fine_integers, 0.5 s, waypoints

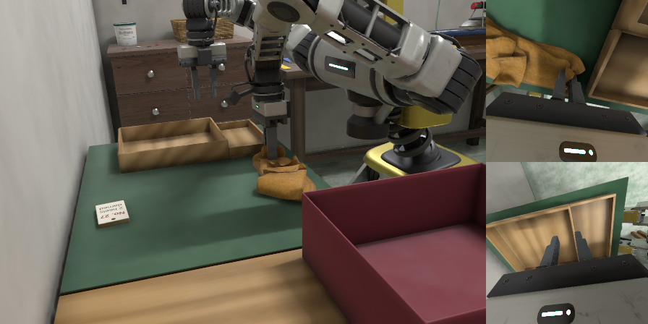R 335 -260 118, 0 0 -100, -100 7 0, 30. L 249 -44 16, 1 8 -100, -11 -99 -8, 8. Base. Camera 586 796 350, -29 -89 -36, -94 33 -5
33451,-25963,11751,-21461,22911,-13,3039,24941,-4447,1607,-30581,1636,-88,770,0,0,0

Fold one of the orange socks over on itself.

33449,-25974,11775,-21465,22913,-13,3039,25369,-1091,6335,-32579,1775,922,719,1,6,3
